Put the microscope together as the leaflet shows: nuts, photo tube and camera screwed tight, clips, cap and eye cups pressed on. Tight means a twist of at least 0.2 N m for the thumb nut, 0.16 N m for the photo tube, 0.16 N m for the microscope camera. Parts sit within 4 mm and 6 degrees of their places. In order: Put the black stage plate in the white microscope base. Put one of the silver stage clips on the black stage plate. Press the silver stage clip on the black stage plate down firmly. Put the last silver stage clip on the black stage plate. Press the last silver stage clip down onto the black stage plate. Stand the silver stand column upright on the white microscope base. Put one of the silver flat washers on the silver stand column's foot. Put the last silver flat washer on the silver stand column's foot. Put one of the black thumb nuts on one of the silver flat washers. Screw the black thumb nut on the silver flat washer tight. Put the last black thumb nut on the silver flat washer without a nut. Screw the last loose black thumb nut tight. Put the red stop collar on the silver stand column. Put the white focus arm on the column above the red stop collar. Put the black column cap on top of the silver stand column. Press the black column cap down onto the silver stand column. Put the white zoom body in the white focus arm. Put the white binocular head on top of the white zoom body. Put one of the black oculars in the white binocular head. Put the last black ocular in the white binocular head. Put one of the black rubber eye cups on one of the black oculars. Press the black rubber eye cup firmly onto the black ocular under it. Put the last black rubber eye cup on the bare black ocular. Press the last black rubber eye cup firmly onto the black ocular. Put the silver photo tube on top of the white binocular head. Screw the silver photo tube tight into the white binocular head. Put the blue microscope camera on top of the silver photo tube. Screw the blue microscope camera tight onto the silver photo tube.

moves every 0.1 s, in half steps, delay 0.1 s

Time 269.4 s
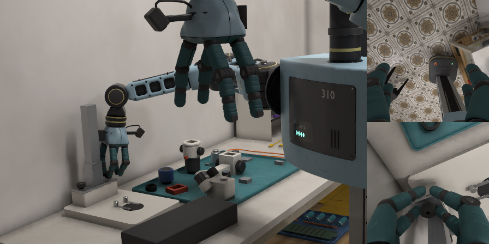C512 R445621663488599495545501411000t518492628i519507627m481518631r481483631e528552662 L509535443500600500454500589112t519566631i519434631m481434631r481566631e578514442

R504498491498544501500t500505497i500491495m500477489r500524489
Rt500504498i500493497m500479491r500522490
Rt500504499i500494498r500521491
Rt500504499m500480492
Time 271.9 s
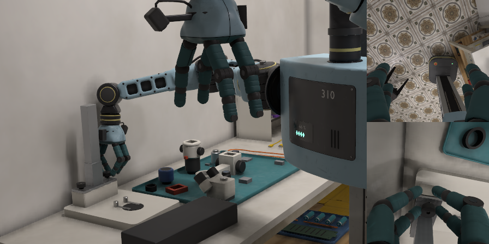C512 R443620665494599488591501459014t518484630i519514629m481520630r481482631e521553659 L509535443500600500454500589112t519566631i519434631m481434631r481566631e578514442

R518498487500606500500t500506498i500491497m500488496r500512496e538498514
R517498485500616500500t500517492i500474487m500471487r500529486
R515500481498618501500t500523487i500465478m500461478r500539477
R511498481498612501500t500515491i500477485m500465481r500534480
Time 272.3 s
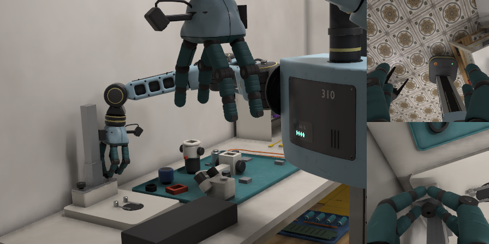C512 R445621663488599494553501415000t518493627i519504626m481518630r481484630e527552662 L510535443500600500454500589112t519566631i519434631m481434631r481566631e578514442

R508498485498580501500t500511495i500484490m500469484r500531483
R504498491t500509496i500486492m500471486r500529485
R503498496500516500500t500508496i500487493m500473487r500527486
Rt500508497i500489494m500474489r500526488
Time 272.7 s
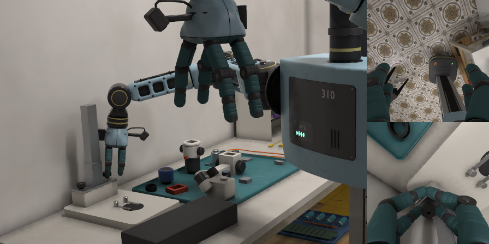C512 R446621661486599499512501401000t518493627i519503626m481518630r481484630e529551662 L509535443500600500454500589112t519566631i519434631m481434631r481566631e578514442

Rt500507497i500490494m500475489r500524488
Rt500506497i500490495m500476490r500524489
R502498499498496501500t500504498i500493496m500478491r500521491
R502498499497492499500t500496501i500503501m500489496r500510496
R499498503497468499500t500487503i500516504m500501500r500497500
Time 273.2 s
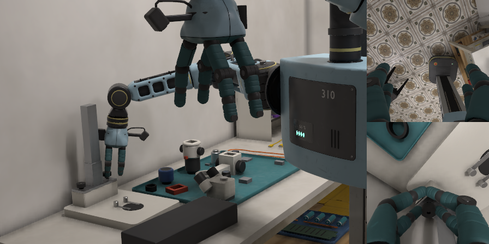C512 R446621661486599499512501401000t518492628i519503626m481518630r481484631e529551662 L509535443500600500454500589112t519566631i519434631m481434631r481566631e578514442

R497498508499432498500t500485504i500520505m500506501r500493501
R494498514500402500500m500506501r500492501
R491498518501386502500t500494501m500506501
R488496515501380502500m500502500r500497500
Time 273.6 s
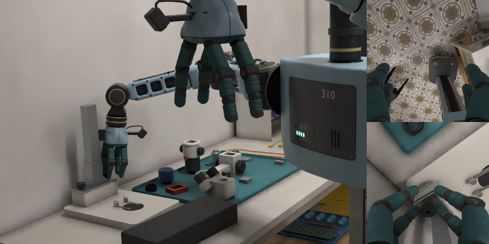C512 R445620663489599494541499409026t518478631i519520631m481522631r481478631e527552662 L509535443500600500454500589112t519566631i519434631m481434631r481566631e578514442

R485496514501378502500r500500499
R487496509501398502500
R493498504501436502500r500501500
hold
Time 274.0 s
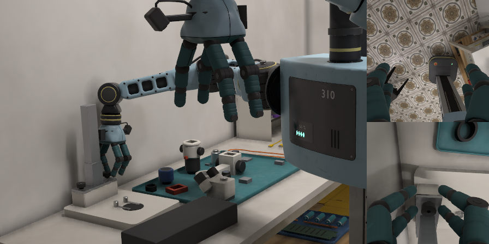C512 R443620665494599488589500455032t518476631i519524631m481524631r481476631e521553659 L509535443500600500454500589112t519566631i519434631m481434631r481566631e578514442

R502498499
hold
hold
Rt500506500i500494500m500495500r500505500
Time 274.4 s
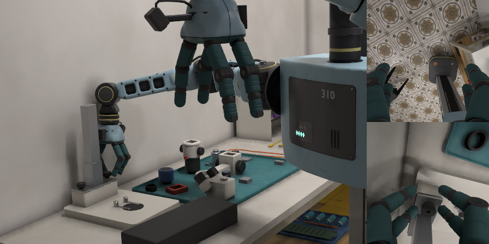C512 R443620665495599487594500466032t518476631i519524631m481524631r481476631e520553659 L510535443500600500454500589112t519566631i519434631m481434631r481566631e578514442

R504498500500504500500
R506498499500510500500t500506500m500495500r500505500
R509496500500522500500t500506500i500494500m500495500r500505500
R513496496500552500500m500495500r500505500
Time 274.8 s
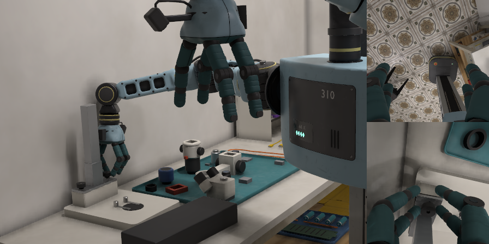C512 R443620665495599488593500463020t518482631i519518631m481520631r481481631e520553659 L509535443500600500454500589112t519566631i519434631m481434631r481566631e578514442

R516496492500584500500t500503498i500496498m500495498r500505498e532500515
R518496487500606500500t500507497i500489495m500487495r500513495e538500517
R516496483500614500500t500510495i500483492m500480491r500520491
R512496480498618501500t500510496i500484493m500479491r500521491
